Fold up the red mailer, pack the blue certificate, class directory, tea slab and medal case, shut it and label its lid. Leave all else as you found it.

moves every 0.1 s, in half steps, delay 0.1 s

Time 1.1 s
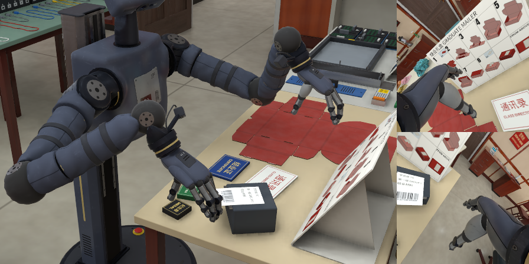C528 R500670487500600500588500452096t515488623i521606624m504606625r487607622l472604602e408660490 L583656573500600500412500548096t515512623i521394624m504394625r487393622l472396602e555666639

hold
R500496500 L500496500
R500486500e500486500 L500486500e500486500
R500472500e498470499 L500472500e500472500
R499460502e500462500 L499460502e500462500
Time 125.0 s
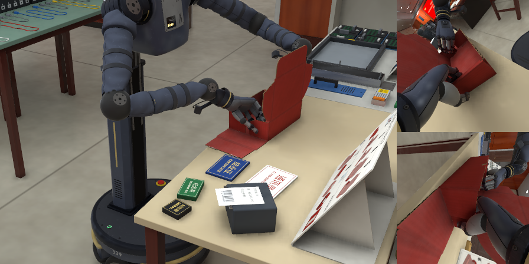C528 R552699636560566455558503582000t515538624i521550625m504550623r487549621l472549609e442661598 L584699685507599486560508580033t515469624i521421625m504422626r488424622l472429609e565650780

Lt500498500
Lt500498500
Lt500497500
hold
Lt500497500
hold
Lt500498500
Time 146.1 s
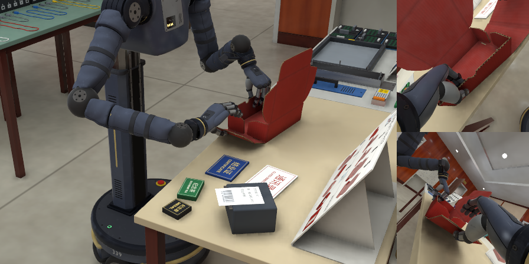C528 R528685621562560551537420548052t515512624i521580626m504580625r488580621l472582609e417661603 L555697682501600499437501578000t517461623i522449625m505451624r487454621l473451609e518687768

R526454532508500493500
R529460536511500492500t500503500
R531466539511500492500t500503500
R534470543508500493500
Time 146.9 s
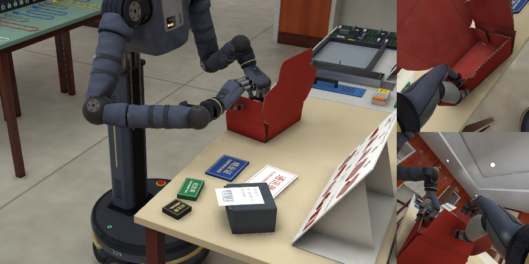C528 R541670639567547558529412538049t514515624i521580626m504580625r488580621l472582609e426671609 L555697682501600499437501577000t517461623i522448625m505451624r487454621l473451609e518687768

R535518546t501500500e532522521
R534528543e531522523
R530542536497500501500e525518520 L500512500
R521544525495500504500t502500500
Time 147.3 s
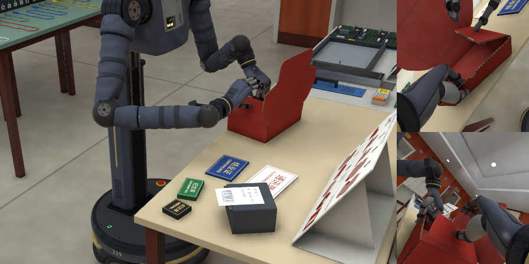C528 R549676649567547558529412538048t515517624i521580626m504580625r488580621l472582609e434675614 L555697682501600499437501578000t516461623i521448625m505451624r487454621l473451609e518687768

R499508497494500506500t502498500
R478468468493500505500t501497500
R459454445t501495501
R449460430
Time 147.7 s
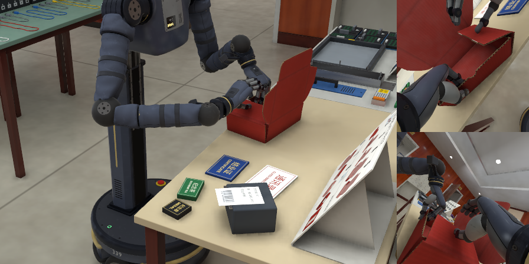C528 R547674646565552555532415542047t516517624i521580626m504580625r488580621l472582609e433673611 L555697682501600499437501578000t516461623i521449625m505451624r487454621l473451609e518687768

R444478423498500504500t500495501e446460469
R441494419495500504500e445458471
R441510419495500504500t499500500e451464481
R443524420496500503500t499502499e460472490
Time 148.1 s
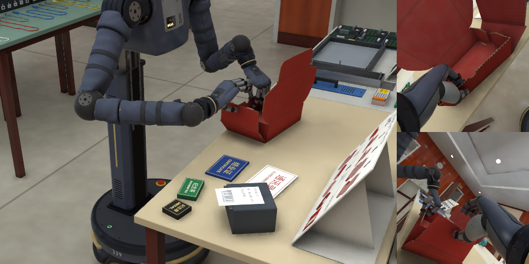C528 R532671627564555553535417544053t516512625i521580626m504580625r488580621l472582609e419663604 L555697682501600499437501578000t516461623i521448625m505451624r487454621l473451609e518687768

R449538421e475494505
R456548429499500502500e489514517
R475536457
R494514486
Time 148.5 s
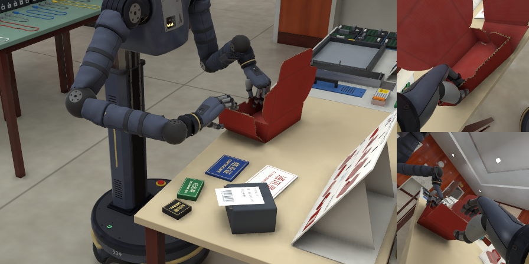C528 R523678613564556553535418545050t515514624i521580626m504580625r488580621l472582609e415663605 L555697682501600499437501578000t516461623i521449625m505451624r487454621l473451609e518687768

R501504498
hold
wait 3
R504502497 Lr501504498
hold
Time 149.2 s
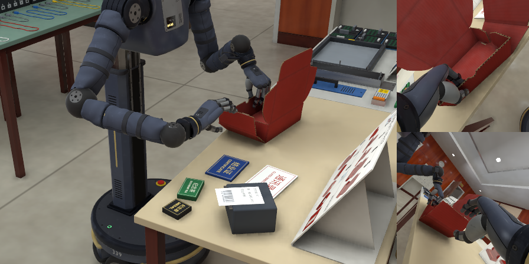C528 R522679613563557553535418545050t515514624i521580626m504580625r488580621l472582609e415663606 L555697682501600499437501578000t516461623i521449625m505451624r487454621l473451609e518687768

hold
hold
R509524516500502500500t500502500i500499500r500498500l500497500
R518544534500504500500t500509499i500495499m500498499
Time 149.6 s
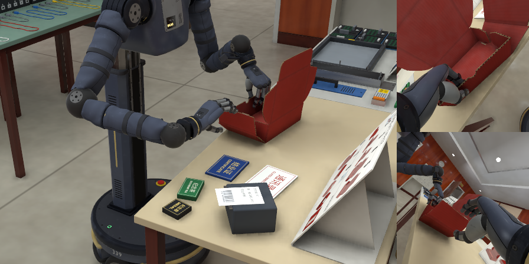C528 R523680613564557552535418545050t515514624i521580626m504580625r488580621l472582609e416663606 L555697682501600499437501578000t516461623i521449625m505451624r487455621l473451609e518687768

R526540541t500503500i500498500m500499500
R530520538t500509499i500495500m500497500
R532502537t500497501i500500501m500499501
R532490537i500501500e513506500
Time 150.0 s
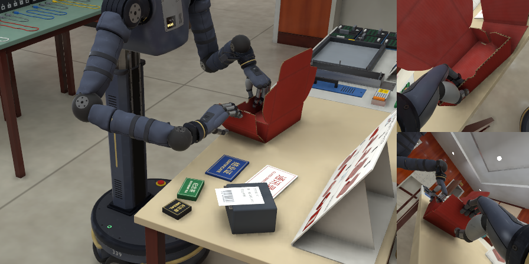C528 R529687622564556552536418545040t515522624i521575625m504577625r488578621l472579609e419669610 L555697682501600499437501578000t516461623i521449625m505451624r487455621l473451609e518687768

R533486540499500502500i500502500e514502496
R533490540496500503500t500498500e517502498
R535494541494500503500
R535498541493502505500i500501500
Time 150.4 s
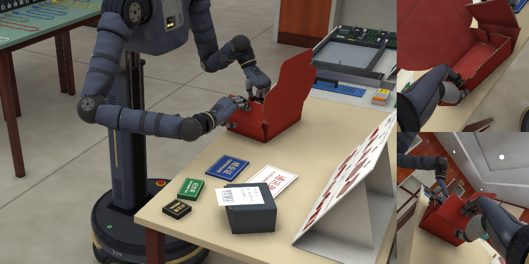C528 R536684631563558551537420546045t515517625i521576626m504577626r488578621l472579609e422670610 L555697682501600499437501578000t516461623i521449625m505451624r487455621l473451609e518687768

R534504538490500511500
R531512535484500514500
R526516527480500517500
R520516522477500517500
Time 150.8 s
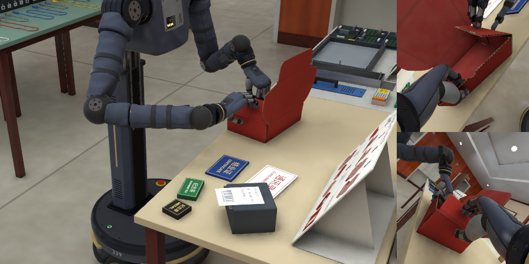C528 R543686639557570543545430555046t515517624i521578625m504577626r488578621l472579609e429668606 L555697682501600499437501578000t516461623i521449625m505451624r487455621l473451609e518687768

R518514514474500520500e527460453
R515514510473500522500
R513514505472500524500
R514516503472500524500i501499500
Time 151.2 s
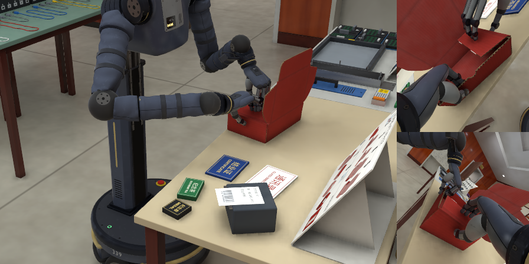C528 R545689641546584530553447566046t515517624i521578625m504577626r488578621l472579609e434662599 L555697682501600499437501578000t516461623i521449625m505451624r487455621l473451609e518687768

R513514500473500522500
R513516498473500522500
R512520495474500523500i500498500
R512526490477500522500
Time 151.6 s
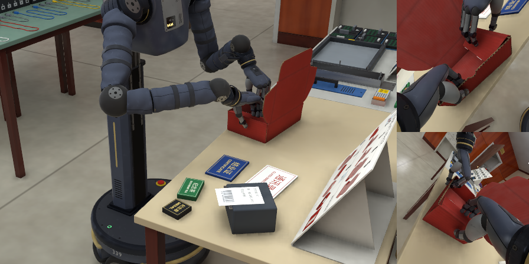C528 R547693641531594511560471575046t515517624i522578625m504577626r488578621l472579609e443656594 L555697682501600499437501578000t516461623i521449625m505451624r487455621l473451609e518687768

R512530486479500523500i499498500
R510530485480500521500
R507518490488500514500i499497500 Lr502505497
Ri499497499m499499499
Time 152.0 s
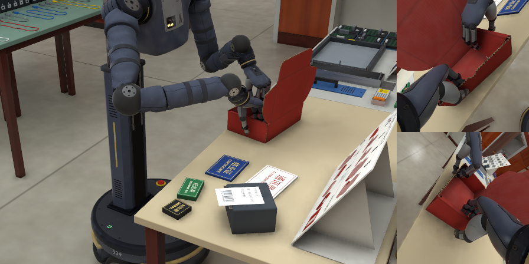C528 R549698638516599497563492577046t515517624i521578625m504578626r488578621l472579609e452655594 L555697682501600499437501578000t516461623i521449625m505451624r487455621l473451609e518687768

hold
R501502498 Li498521489r501503499
Rt500504500i500499500r500496500l500496500
R498504495t500505500i500500501m501500500l500495500
R497506492t500505500r500495500l500495500
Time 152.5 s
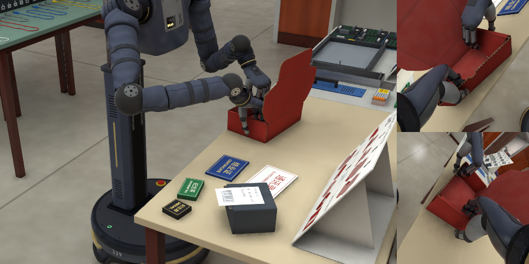C528 R549699638515599497563493577045t515517624i521578625m503577625r488577621l472578609e454655594 L555697682501600499437501578000t516461623i520449625m505451624r489454621l473451609e518687768

R496506491t500504500i501500500r499495500l500495500
R496506491t500504500m500500501r499500500l500495500
R495504493t500504500r500501500l500495500
R497504494t500504500l501495500
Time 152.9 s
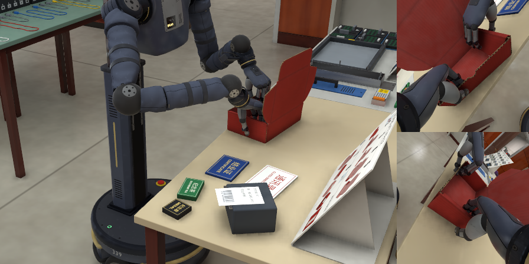C528 R548700636515599497563493577040t515524624i521579625m504578625r487575622l472571609e452655594 L555697682501600499437501578000t516461623i520449625m505451624r489454621l473451609e518687767

Rt500504500i499500500l501495500
Rt500504500m500500499l501500500
R499502497t500504500
Rt500504500
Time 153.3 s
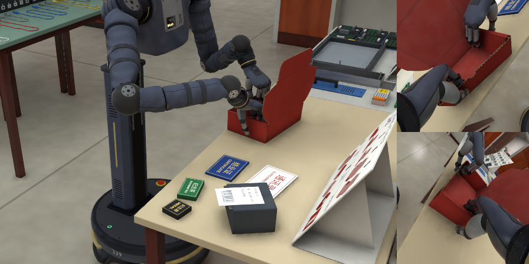C528 R547700636515599497563493578035t515529624i521579625m504579625r488576622l472569610e452655594 L555697682501600499437501578000t516461623i520449625m505451624r489454621l473451609e518687767

Rt500503500
Rt500503500
Rt499504500
hold
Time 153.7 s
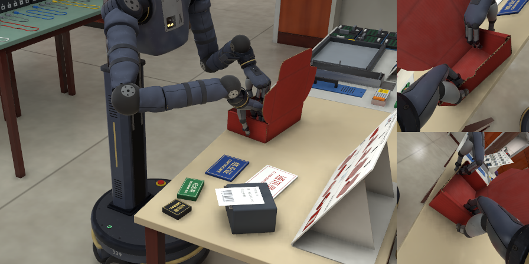C528 R547700636515599496563493578032t516532625i521580625m504579625r488576622l473570609e452655594 L555697682501600499437501578000t516461623i520449625m505451624r489454621l473451609e518687767

Rt500504500
Rt500503500
Rt500504500
Rt500504500
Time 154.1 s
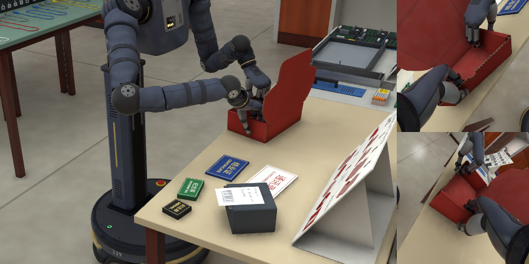C528 R547700636515599496563493577028t515537625i521580625m504579625r488576622l473570609e452655594 L555697682501600499437501578000t516461623i520449625m505451624r489454621l473451609e518687767

R501502498504500497500t501510496i500494500m500497500r500498500l500506500
R499502497511500492500t503522489i500486498m500493499r500496499
R499502497516500486500t505533482i500480496m500490498r500494499
R500498500519500485500t505529484r500494499l500500499
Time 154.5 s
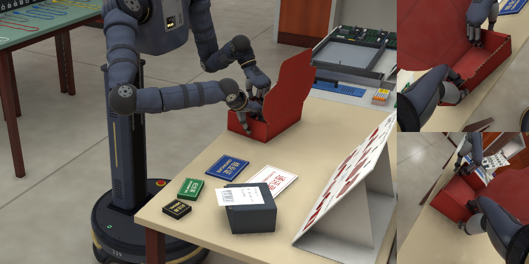C528 R547700635519598501562487577019t515542623i521575625m504576625r488574621l473575610e450655594 L555697682501600499437501578000t516461623i520449625m505451624r489454621l473451609e518687767

R500496500519500485500t505528485i500483496m500492498r500494499l500499500
R502496501519500485500r500494499l500498500
R501498503515500488500t505526486i499486497r500493499l500498500
R503496504508500493500i499488497
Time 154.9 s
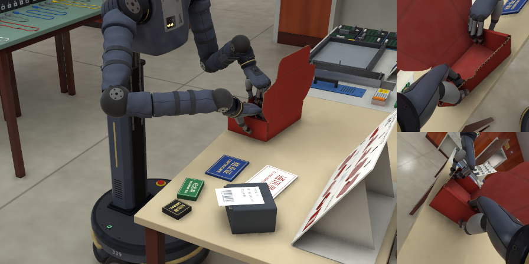C528 R547700634529595514560471574011t514545621i521570624m504572624r487572621l473575609e443657594 L555697682501600499437501578000t516462624i520449625m505451624r489455621l473451609e518687768

Rt505524487r501494499 Li499521489m499507496
Ri500490497m500497499r501496499
Lm500506497
Rr500496499 Lt499469485m501502500
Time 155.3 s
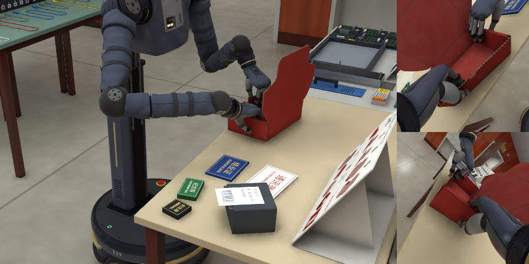C528 R546700634530594515560469574010t514545621i521569624m504571624r488571621l473575609e442658595 L555697682501600499437501578000t516462624i520449625m503452623r489455621l473451609e518687768

hold
Li498520489m500504498
Rt506524488
Rt506523488
R503496506 Li497518491m501503499r500502499
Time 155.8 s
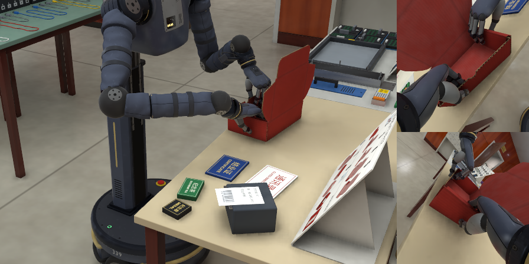C528 R546700634530594515560469574009t514545621i521569624m504571624r488571621l473575609e442657595 L555697682501600499437501577000t516462624i522449625m503452624r489455621l473451609e518687768

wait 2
Lt499468484m501504498
Rr500496499
Lm500505497
hold
Rt506522489
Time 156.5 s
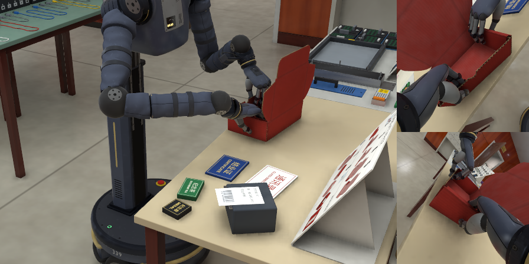C528 R546700634530594515560469574009t515546621i521569624m504570624r488571621l473575609e442657595 L555697682501600499437501577000t516462624i523449625m504452624r488455621l473451609e518687768

Lm501503498
hold
Ri499492498
Lm500505497
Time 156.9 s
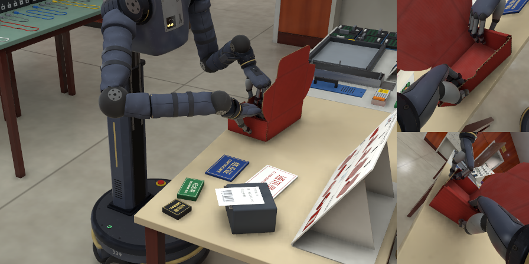C528 R546700634530594515560469574008t515546622i521568624m504570624r488571621l473575609e442657595 L555697682501600499437501577000t516462624i523449625m504451624r488455621l473451609e518687768

Rl499498500
Rt506524488i500489497m500495499r500494499l499497500
Lm501503499
Rl500496500
